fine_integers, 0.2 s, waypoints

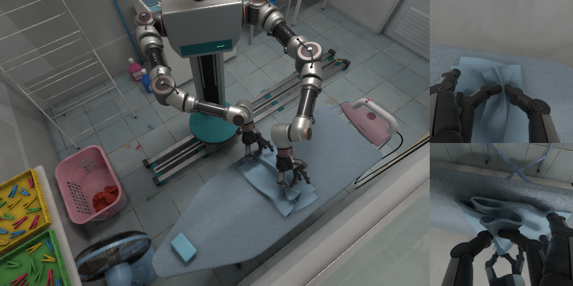R 690 151 925, 59 20 -78, -55 81 -21, 0, tips 0 -16 144, 23 83 142, 0 1 139, -23 78 145. L 854 249 950, 69 8 -72, 34 -91 22, 1, tips 0 12 143, 23 -78 145, 0 -6 141, -23 -78 145. Base. Camera 1125 -37 1913, -48 1 -88, 13 99 -7
69026,15145,92476,-8089,23281,-57,0,0,-1639,14427,2303,8333,14228,0,122,13874,-2303,7751,14514,85438,24948,94985,27706,6209,11431,68,0,1230,14326,2303,-7791,14516,0,-609,14120,-2303,-7755,14483,0,0,0

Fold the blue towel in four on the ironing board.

69777,14652,92277,-8149,23226,-214,0,0,1299,12802,2303,7834,14440,0,-2536,12195,-2303,7839,14521,85636,24631,94932,27710,6204,11424,0,0,-1444,12800,2303,-7795,14453,0,2518,12082,-2303,-7776,14486,5,-11,-1
